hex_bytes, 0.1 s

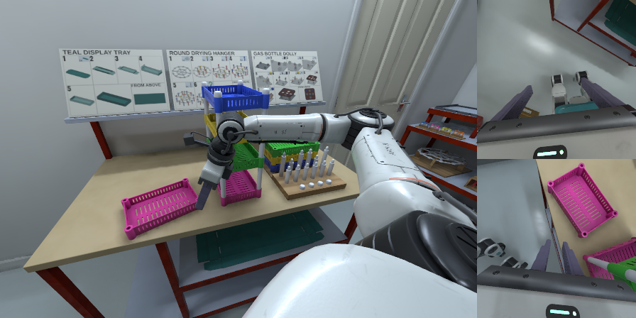R -112 379 402, -37 93 6, 14 -1 99, 30. L -238 297 -47, 0 100 0, 63 0 77, 128. Base. Head -51 30. Camera 529, 0 50 87, 100 0 0

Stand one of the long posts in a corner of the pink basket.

71B89079E7BA8578CAC36800800800800800800000800800800800800
